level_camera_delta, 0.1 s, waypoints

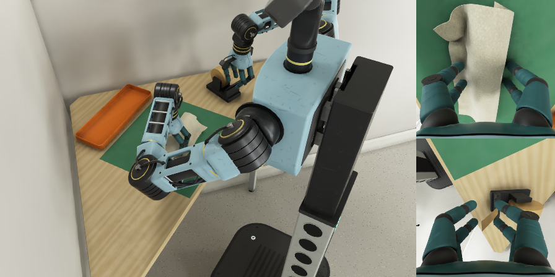R 102 925 1170, -6 100 6, -66 -8 75, 29, tips 19 -22 131, 19 23 131, -19 22 131, -19 -22 131. L -125 1027 955, 0 100 0, -92 0 39, 71, tips 19 44 131, 19 -43 132, -19 -43 131, -19 44 131. Base. Camera 1884, 0 72 69, 100 0 0

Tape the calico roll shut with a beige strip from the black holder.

R500499499500499501487t500509500i500494500m500493500r500507500 L499500500500500500501t500499500i500500500m500500500r500500500 B500500500
